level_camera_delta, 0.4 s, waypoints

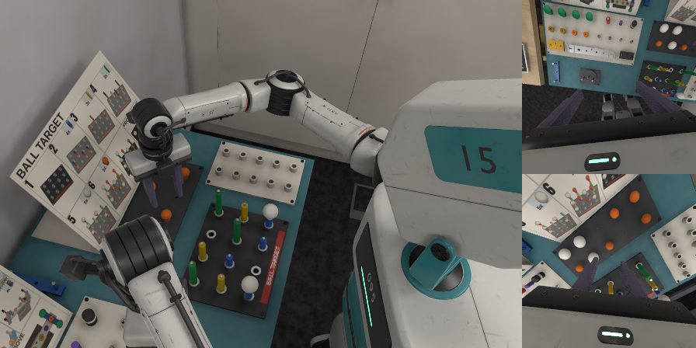R -166 956 649, 1 100 -1, 86 -1 51, 52. L -104 733 251, 0 100 0, -4 0 100, 128. Camera 1949, 5 80 60, 100 -6 0

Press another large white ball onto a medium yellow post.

R412543472501500502500 L500500500500500500500
